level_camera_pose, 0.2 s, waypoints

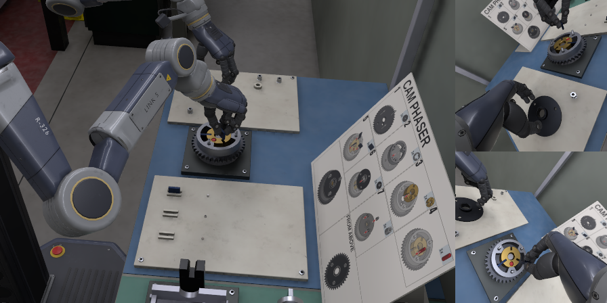R 21 703 813, 0 100 0, 91 0 40, 0, tips 14 37 125, 23 51 126, 7 53 125, -10 43 56, -22 42 51. L 0 751 1058, 0 100 0, -84 0 55, 47, tips 15 -16 124, 24 -78 125, 6 -78 125, -10 -40 66, -21 -39 60. Base. Camera 802, 3 69 73, 100 -4 0
R505676453500600500591500540000t500500500i500500500m500500500r500500500l500500500 L500688514500600500416500555047t500500500i500500500m500500500r500500500l500500500 B500500500

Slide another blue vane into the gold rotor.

R507678456500600500592500540001t504515495i499495497m499494497l501499501 L500687514500600500416500555047l499500499
